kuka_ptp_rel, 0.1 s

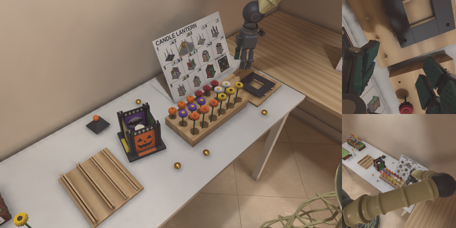R joints 125 53 10 106 103 38 -10, 626 -508 156, 0 0 -100, -67 74 0, 65. Torso joints 842. Base. Camera 311 510 878, 40 -56 -73, -82 -57 0

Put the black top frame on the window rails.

PTP_REL {A1 -0.01, A2 1.11, A3 -1.49, A4 1.14, A5 -2.66, A6 -1.24, A7 -4.10}
